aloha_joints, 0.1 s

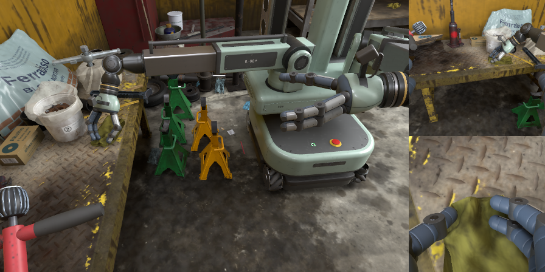R joints 82 94 223 35 -73 24, 283 -871 473, 59 -27 -76, -36 -93 4, 33, tips 0 -29 145, 12 22 147, -12 20 146. L joints -29 106 244 76 -81 19, 540 -370 760, -27 -95 -18, -96 28 0, 126, tips 0 75 145, 12 -74 147, -12 -74 147. Torso joints 106. Camera 916 -546 1024, -73 3 -68, 8 100 -4
[-0.505, 1.857, 0.244, 1.335, -1.410, 0.325, 1.00, 0.000, 0.075, 0.145, 0.012, -0.074, 0.147, -0.012, -0.074, 0.147, 1.430, 1.639, 0.223, 0.607, -1.271, 0.425, 0.26, 0.000, -0.029, 0.145, 0.012, 0.022, 0.147, -0.012, 0.020, 0.146, 0.106]

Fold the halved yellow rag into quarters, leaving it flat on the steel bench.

[-0.506, 1.857, 0.244, 1.335, -1.410, 0.325, 1.00, 0.000, 0.075, 0.145, 0.012, -0.074, 0.147, -0.012, -0.074, 0.147, 1.435, 1.637, 0.229, 0.620, -1.299, 0.440, 0.26, 0.000, -0.029, 0.145, 0.012, 0.022, 0.147, -0.012, 0.021, 0.147, 0.106]
